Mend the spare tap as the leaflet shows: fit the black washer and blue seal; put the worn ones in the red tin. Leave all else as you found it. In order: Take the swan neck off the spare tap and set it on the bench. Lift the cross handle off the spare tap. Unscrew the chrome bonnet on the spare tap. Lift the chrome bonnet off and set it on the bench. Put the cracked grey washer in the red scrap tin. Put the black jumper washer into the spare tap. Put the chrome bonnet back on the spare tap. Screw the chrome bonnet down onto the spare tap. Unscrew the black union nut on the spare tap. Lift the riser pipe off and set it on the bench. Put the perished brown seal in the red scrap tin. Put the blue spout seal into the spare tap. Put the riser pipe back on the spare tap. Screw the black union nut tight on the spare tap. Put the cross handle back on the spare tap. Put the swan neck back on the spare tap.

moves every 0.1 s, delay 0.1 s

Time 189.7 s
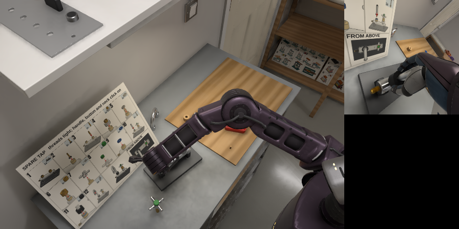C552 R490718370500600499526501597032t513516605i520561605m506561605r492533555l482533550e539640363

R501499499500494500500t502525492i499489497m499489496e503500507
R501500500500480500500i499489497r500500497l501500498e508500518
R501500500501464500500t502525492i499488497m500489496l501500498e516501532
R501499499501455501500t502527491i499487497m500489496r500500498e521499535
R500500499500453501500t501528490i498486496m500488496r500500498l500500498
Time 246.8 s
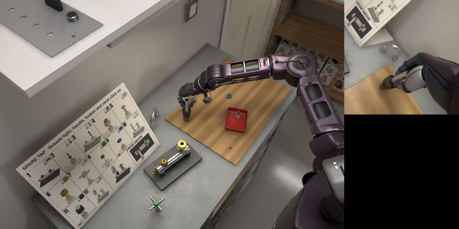C552 R510716430502600498405502532009t513527604i520549606m505548605r491535547l482535543e596654412

hold
hold
hold
R500501498
R500502497
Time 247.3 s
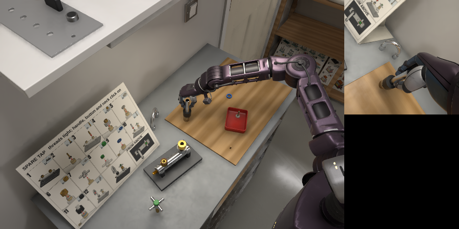C552 R510718431502600499406502533009t513527604i520549606m505548605r491535547l482535543e596655412

R500503496
R500503496
R500503497
R500502498
R500501498
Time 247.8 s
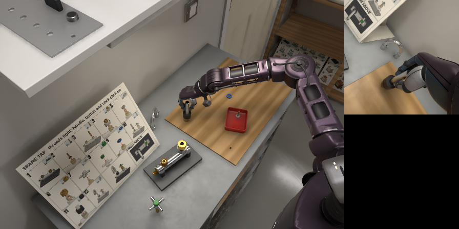C552 R510720430502600499406502533009t513527604i520549606m505548605r491535547l482535543e596656412

R500502498
R500503498
R500503498
hold
hold
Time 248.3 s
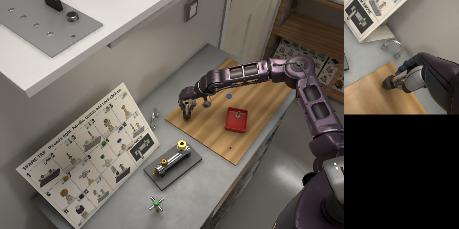C552 R510721429501600499406502533008t513527604i520549606m505548605r491535547l482535543e595656412

R501503499
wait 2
R501500499
R501498499
R500497499
hold
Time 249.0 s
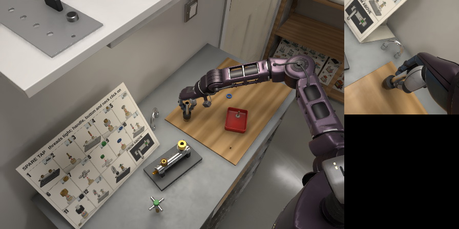C552 R510720429502600499406502533009t513527604i520549606m505548605r491535547l482535543e596656412

hold
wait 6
R500499499
R499499499
hold
R500500498
